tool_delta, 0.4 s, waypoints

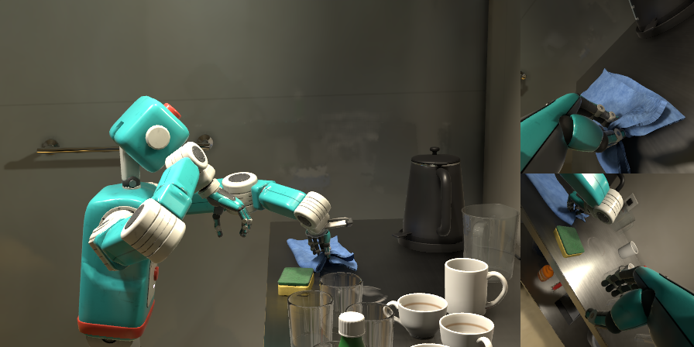R -69 394 1342, -1 100 0, 99 1 15, 31, tips 10 10 82, 13 51 83, 3 51 83, -8 52 80, -18 53 72. L 134 518 1575, 20 97 13, 1 13 -99, 4, tips 10 -18 83, 15 -32 82, 2 -31 84, -8 -29 81, -18 -30 72. Camera 564, -1 21 98, 100 3 0

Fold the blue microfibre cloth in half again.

R500500500500500500500t500499500i500500500m500501500r500500500l500499501 L506456449487500497496t502480493i498510495m501502497r500500500l500499500
